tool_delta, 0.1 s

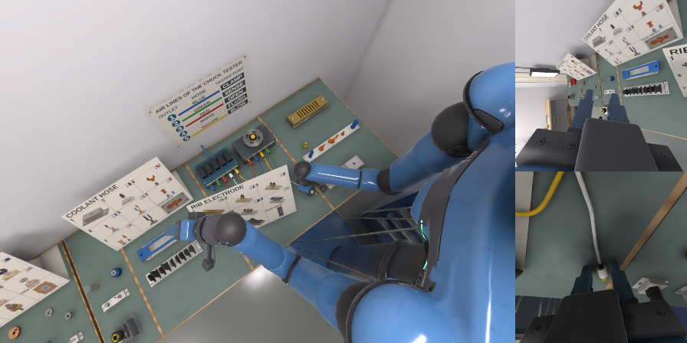R 202 1140 291, 28 95 -14, 45 0 89, 32. L -272 697 65, -82 57 4, 57 81 8, 27. Base. Camera 1157, -4 94 33, 100 5 0

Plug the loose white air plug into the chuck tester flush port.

R500500500500500500468 L500500500 B500500500
